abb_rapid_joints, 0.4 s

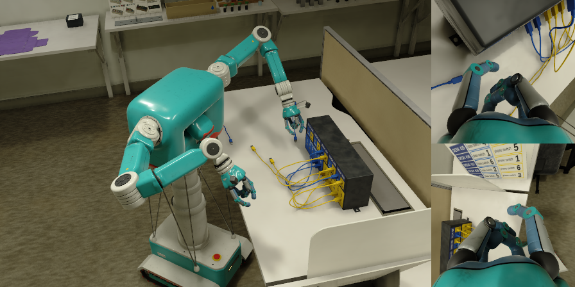R joints 64 78 -37 118 -112 82 53, 531 -336 1023, 64 0 -77, -77 0 -64, 0, tips 0 18 96, 19 0 123, 0 -16 68, -18 0 123. L joints 87 102 -114 129 -112 23 23, 406 377 820, 47 -29 -83, 71 -44 55, 0, tips 0 -18 96, 18 0 123, 0 16 67, -18 0 123. Torso joints 359. Base. Camera 1042 -1275 2014, -45 68 -58, 85 52 -7
T_ROB_R: MoveAbsJ [64.2,77.9,-37.5,117.6,-112.1,82.2,53.3], vmax, fine, tool0;
T_ROB_R: g_MoveTo 0.0;
T_ROB_R: Set_thumb [0.0,17.7,95.6];
T_ROB_R: Set_index [18.5,0.0,123.3];
T_ROB_R: Set_middle [0.0,-15.8,67.6];
T_ROB_R: Set_ring [-18.2,0.0,123.4];
T_ROB_L: MoveAbsJ [87.4,102.0,-114.2,128.7,-112.3,22.7,23.4], vmax, fine, tool0;
T_ROB_L: g_MoveTo 0.0;
T_ROB_L: Set_thumb [0.0,-17.8,95.5];
T_ROB_L: Set_index [18.3,0.0,123.2];
T_ROB_L: Set_middle [0.0,16.1,67.2];
T_ROB_L: Set_ring [-18.1,0.0,123.3];
Set_torso [358.7];
Set_base [0.0,0.0,0.0];

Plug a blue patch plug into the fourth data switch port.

T_ROB_R: Set_thumb [0.0,23.8,85.5];
T_ROB_R: Set_index [18.3,0.0,123.3];
T_ROB_R: Set_middle [0.0,-16.0,75.6];
T_ROB_R: Set_ring [-18.1,0.0,123.5];
T_ROB_L: MoveAbsJ [85.1,105.8,-116.9,121.4,-69.4,18.8,-34.7], vmax, fine, tool0;
T_ROB_L: Set_thumb [0.0,-23.3,85.1];
T_ROB_L: Set_index [18.1,0.0,122.4];
T_ROB_L: Set_middle [0.0,16.2,75.3];
T_ROB_L: Set_ring [-18.1,0.0,123.4];
